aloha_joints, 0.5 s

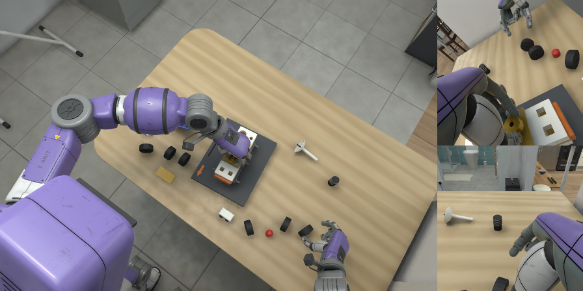R joints 89 83 -85 111 54 -28 77, 509 -320 85, 17 48 -86, 94 -34 0, 38, tips 15 11 125, 15 83 126, 6 43 74, -10 40 66. L joints 106 28 -86 84 96 -55 -25, 547 -9 117, 0 2 -100, -24 97 2, 16, tips 14 -32 124, 24 -63 125, 6 -62 124, -10 -40 61. Torso joints 430. Base. Camera 271 -150 1058, 28 19 -94, 58 -82 0
[1.855, 0.488, -1.503, 1.458, 1.680, -0.959, -0.445, 0.17, 0.014, -0.032, 0.124, 0.024, -0.063, 0.125, 0.006, -0.062, 0.124, -0.010, -0.040, 0.061, 1.546, 1.452, -1.477, 1.939, 0.948, -0.481, 1.351, 0.39, 0.015, 0.011, 0.125, 0.015, 0.083, 0.126, 0.006, 0.043, 0.074, -0.010, 0.040, 0.066, 0.430, 0.000, 0.000, 0.000]

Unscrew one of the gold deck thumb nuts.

[1.900, 0.495, -1.600, 1.773, 0.931, -1.104, 0.966, 0.01, 0.017, -0.044, 0.120, 0.022, -0.057, 0.123, 0.005, -0.056, 0.123, -0.010, -0.041, 0.057, 1.546, 1.452, -1.476, 1.940, 0.947, -0.482, 1.352, 0.40, 0.015, 0.011, 0.125, 0.015, 0.083, 0.126, 0.006, 0.043, 0.074, -0.010, 0.041, 0.066, 0.430, 0.000, 0.000, 0.000]
